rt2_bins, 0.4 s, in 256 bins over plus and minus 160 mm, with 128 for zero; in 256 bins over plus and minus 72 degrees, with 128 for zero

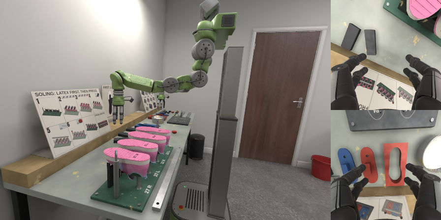R 505 -460 929, 0 0 -100, 2 100 0, 90, tips 19 -53 147, 18 53 147, -18 53 147, -18 -52 147. L 545 357 974, 0 0 -100, -46 89 0, 89, tips 18 52 147, 18 -52 147, -18 -52 146, -18 52 147. Base. Camera 53 1166 1219, 24 -95 -18, -97 -25 5

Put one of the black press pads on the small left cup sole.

0 128 128 128 128 128 128 73 128 128 128 128 128 128 128 128 128 128 128 128 128 128 128 128 128 128 75 128 128 128 128 128 128 128 128 128 128 128 128 139 80 128
